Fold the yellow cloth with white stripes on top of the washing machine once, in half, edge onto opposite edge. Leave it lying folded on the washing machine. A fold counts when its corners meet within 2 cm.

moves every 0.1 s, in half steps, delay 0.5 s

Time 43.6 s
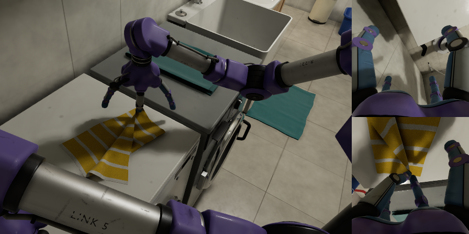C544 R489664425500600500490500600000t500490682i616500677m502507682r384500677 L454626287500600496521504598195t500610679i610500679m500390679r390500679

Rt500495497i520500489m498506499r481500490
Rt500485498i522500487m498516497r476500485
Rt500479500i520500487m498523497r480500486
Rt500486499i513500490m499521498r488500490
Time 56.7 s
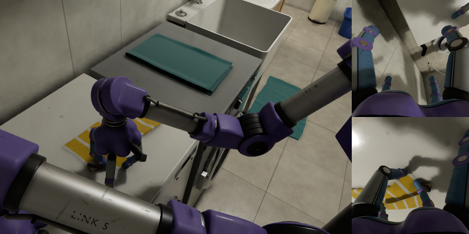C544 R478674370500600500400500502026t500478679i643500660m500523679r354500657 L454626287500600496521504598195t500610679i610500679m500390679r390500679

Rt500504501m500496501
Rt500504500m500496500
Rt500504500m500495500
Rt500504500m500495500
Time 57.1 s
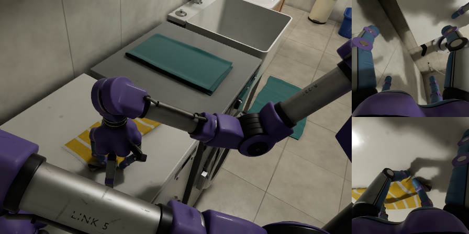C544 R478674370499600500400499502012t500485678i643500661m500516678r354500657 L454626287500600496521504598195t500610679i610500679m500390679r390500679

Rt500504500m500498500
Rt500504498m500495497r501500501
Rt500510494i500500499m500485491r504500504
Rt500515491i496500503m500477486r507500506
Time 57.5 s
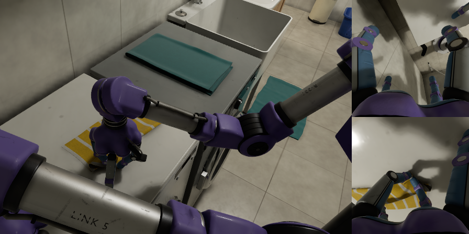C544 R478674370499600500400499502001t500491678i643500661m500511678r354500657 L454626287500600496521504598195t500610679i610500679m500390679r390500679

Rt500517490i493500505m500475485r508500507
R503506499i494500504r510500508
Ri497500502r507500505
Ri499500500m500476484r506500504
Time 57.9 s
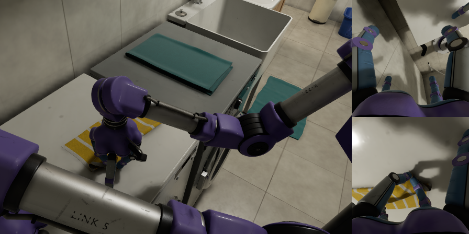C544 R478674370499600500400499502000t500492679i642500661m500511679r355500658 L454626287500600496521504598195t500610679i610500679m500390679r390500679

Rr504500503
Rr505500503
Ri504500497
Rr502500501
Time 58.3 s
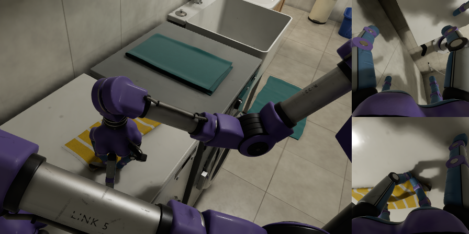C544 R478674370499600500400499502000t500492679i628500672m500510680r366500668 L454626287500600496521504598195t500610679i610500679m500390679r390500679

Rr503500501
Rr504500502
R495492504500508500500r505500502
R490478513501520503500r505500503
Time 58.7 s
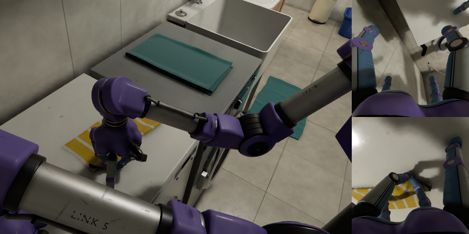C544 R478674370499600500400499502000t500492679i624500674m500510679r372500672 L454626287500600496521504598195t500610679i610500679m500390679r390500679

R478462522499528506500r505500502
R468450527499532506500r504500502
R452446530499532506500i506500496
R441452530500532507500r503500501
R432464529499532509500
R425478525498532511500
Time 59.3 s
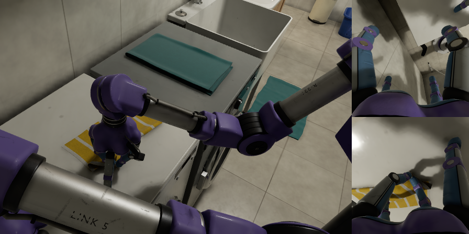C544 R477671372498600500401498511000t500492680i623500675m501510679r379500675 L454626287500600496521504598195t500610679i610500679m500390679r390500679

R422494521497532510500
R424512515497532510500
R433524507498530511500
R449532500497530512500
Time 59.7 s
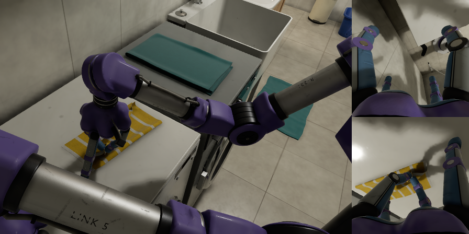C544 R466661378493600500406493535000t500492680i623500675m501510679r384500677 L454626287500600496521504598195t500610679i610500679m500390679r390500679

R467526497497524512500
hold
R497504498
hold
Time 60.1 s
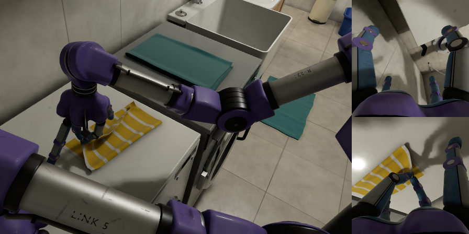C544 R450661382488599500418490556000t500492679i624500674m502510679r385500677 L454626287500600496521504598195t500610679i610500679m500390679r390500679

hold
hold
hold
hold
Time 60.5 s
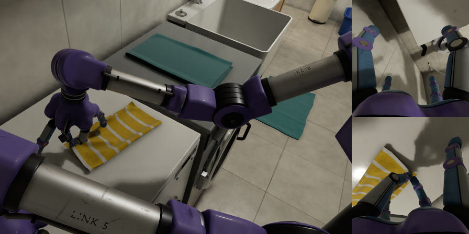C544 R444664382483599501427487567000t500492679i624500674m502510679r385500677 L454626287500600496521504598195t500610679i610500679m500390679r390500679

hold
hold
hold
hold
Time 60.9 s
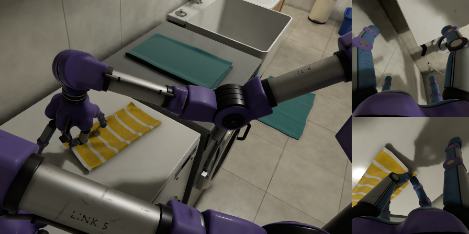C544 R444665382482598501426486566000t500492679i624500674m502510679r385500677 L454626287500600496521504598195t500610679i610500679m500390679r390500679

hold
hold
hold
hold
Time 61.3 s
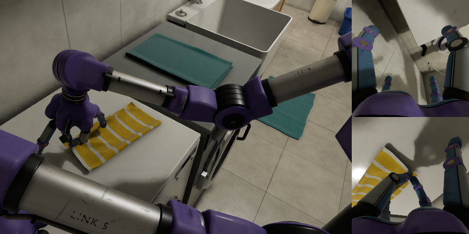C544 R444665382482598501426486566000t500492679i624500674m502510679r385500677 L454626287500600496521504598195t500610679i610500679m500390679r390500679

hold
hold
hold
hold
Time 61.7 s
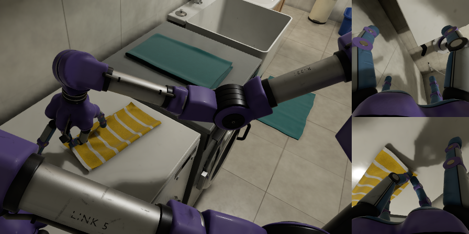C544 R444665382482598501426486566000t500492679i624500674m502510679r385500677 L454626287500600496521504598195t500610679i610500679m500390679r390500679

hold
hold
hold
hold
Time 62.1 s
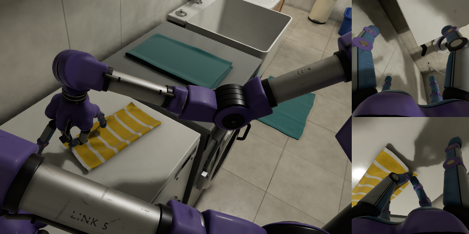C544 R444665382482598501426486566000t500492679i624500674m502510679r385500677 L454626287500600496521504598195t500610679i610500679m500390679r390500679

hold
hold
hold
hold
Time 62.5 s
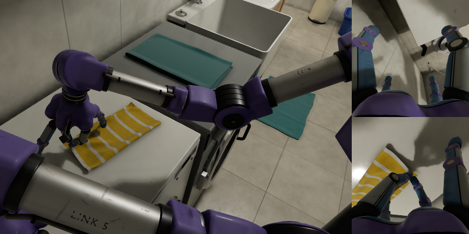C544 R444665382482598501426486566000t500492680i624500674m502510679r385500677 L454626287500600496521504598195t500610679i610500679m500390679r390500679

hold
hold
hold
hold
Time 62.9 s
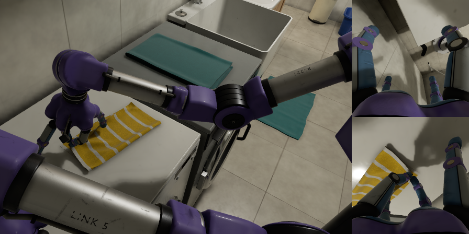C544 R444665382482598501426486566000t500492680i624500674m502510679r385500677 L454626287500600496521504598195t500610679i610500679m500390679r390500679

hold
hold
hold
hold
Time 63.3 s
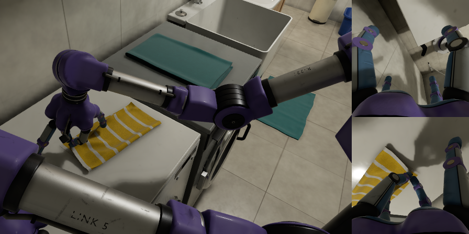C544 R444665382482598501426486566000t500492680i624500674m502510679r385500677 L454626287500600496521504598195t500610679i610500679m500390679r390500679

hold
hold
hold
hold
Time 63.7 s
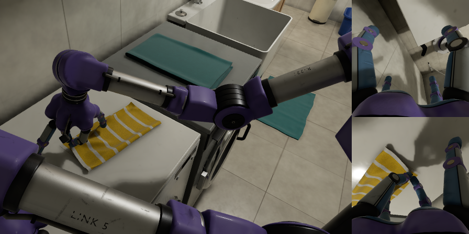C544 R444665382482598501426486566000t500492680i624500674m502510679r385500677 L454626287500600496521504598195t500610679i610500679m500390679r390500679

hold
hold
hold
hold
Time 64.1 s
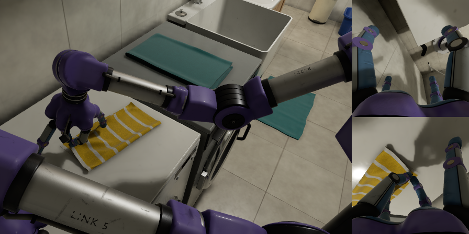C544 R444665382482598501426486566000t500492680i624500674m503510679r385500677 L454626287500600496521504598195t500610679i610500679m500390679r390500679

hold
hold
hold
hold
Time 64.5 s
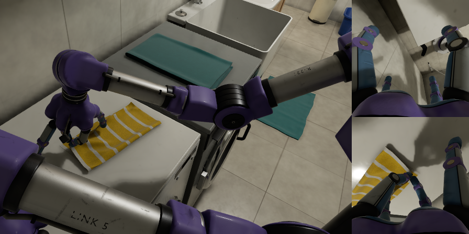C544 R444665382482598501426486566000t500492679i624500674m503510679r385500677 L454626287500600496521504598195t500610679i610500679m500390679r390500679

hold
hold
hold
hold
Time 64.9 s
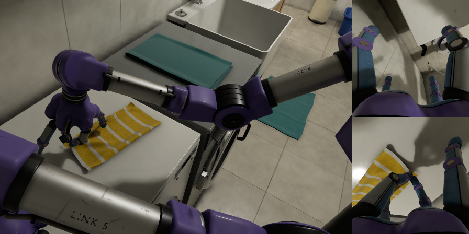C544 R444665382482598501426486566000t500492679i624500674m503510679r385500677 L454626287500600496521504598195t500610679i610500679m500390679r390500679

hold
hold
hold
hold
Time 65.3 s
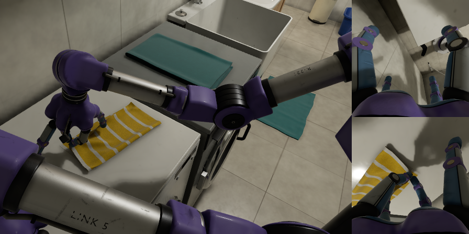C544 R444665382482598501426486566000t500492679i624500674m503510679r385500677 L454626287500600496521504598195t500610679i610500679m500390679r390500679

hold
hold
hold
hold
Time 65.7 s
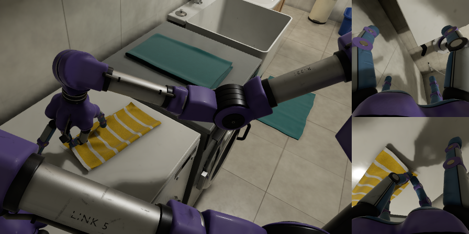C544 R444665382482598501426486566000t500492680i624500674m503510679r385500677 L454626287500600496521504598195t500610679i610500679m500390679r390500679

hold
hold
hold
hold
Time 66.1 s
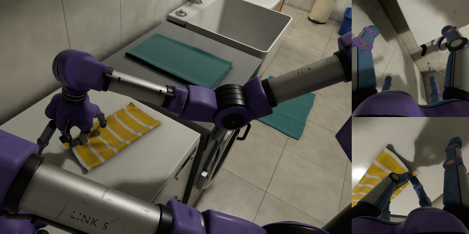C544 R444665382482598501426486566000t500492680i624500674m503510679r385500677 L454626287500600496521504598195t500610679i610500679m500390679r390500679

hold
hold
hold
hold
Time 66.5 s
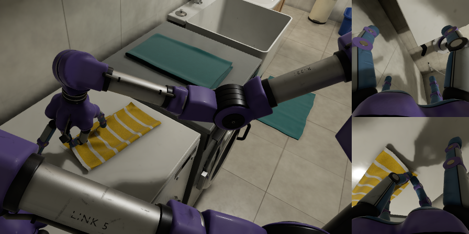C544 R444665382482598501426486566000t500492680i624500674m503510679r385500677 L454626287500600496521504598195t500610679i610500679m500390679r390500679

hold
hold
hold
R497516501500504500500
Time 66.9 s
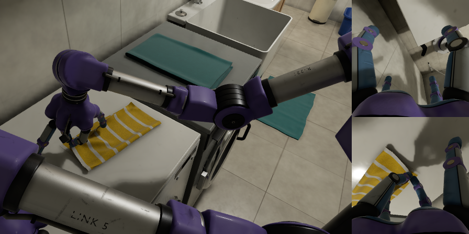C544 R444665382482598501426486566000t500492680i624500674m503510679r385500677 L454626287500600496521504598195t500610679i610500679m500390679r390500679

R492530502499508502500
R494532503
R497524501
R506514494
R514508488t500516489m497477485r499500500
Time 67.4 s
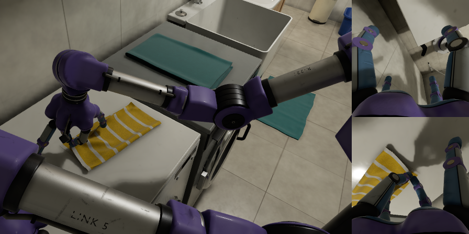C544 R443666382482598501427486567000t500492680i624500674m503510679r385500677 L454626287500600496521504598195t500610679i610500679m500390679r390500679

R512502491t500508493i509500494m497486490r492500496
Rt500492498i517500488m497504497r480500489
Rt500480501i515500489m497517500r478500487
R500500500t500481501i518500486m497520502r481500487
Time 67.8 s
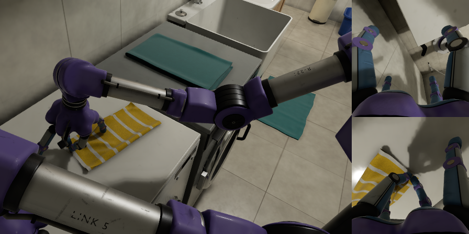C544 R443671382482598501429486569000t500492680i624500674m503509679r385500677 L454626287500600496521504598195t500610679i610500679m500390679r390500679

Rr487500489
Rt500497500m500507502
hold
hold
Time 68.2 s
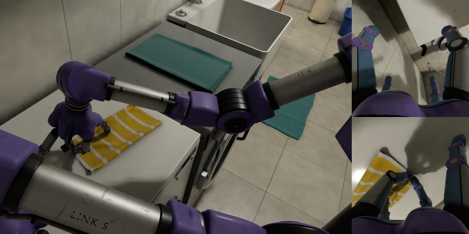C544 R444672381482598501429486569003t500488677i632500669m502510676r371500671 L453626287500600496521504598195t500610679i610500679m500390679r390500679

hold
R484498516
R467496532
R463496536
